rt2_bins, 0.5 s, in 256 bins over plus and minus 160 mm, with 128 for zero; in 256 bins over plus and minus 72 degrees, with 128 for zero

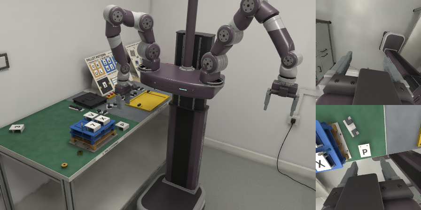R 192 -270 150, 0 0 -100, -100 2 0, 68. L 173 529 324, 0 0 -100, 0 -100 0, 94. Base. Camera 1338 548 817, -80 -42 -43, -48 88 4

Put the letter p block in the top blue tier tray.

0 141 139 62 128 128 126 70 129 128 128 128 128 128 0 128 128 128
